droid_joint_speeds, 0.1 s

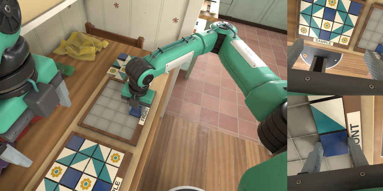R joints 84 71 -88 122 87 -88 146, 467 -346 880, -1 0 -100, -100 8 1, 45. L joints 102 1 -68 71 95 -115 74, 576 -82 1154, 0 0 -100, 0 -100 0, 110. Torso joints 556. Base. Camera 399 15 1435, 8 -62 -78, -96 -25 9

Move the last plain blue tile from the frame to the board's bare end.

[0.09, 0.01, 0.08, 0.01, 0.11, -0.12, 0.00, 0.63, 0.00, 0.00, 0.00, 0.01, 0.00, 0.00, 0.00, 0.00, 0.001, 0.000, 0.000, 0.00]
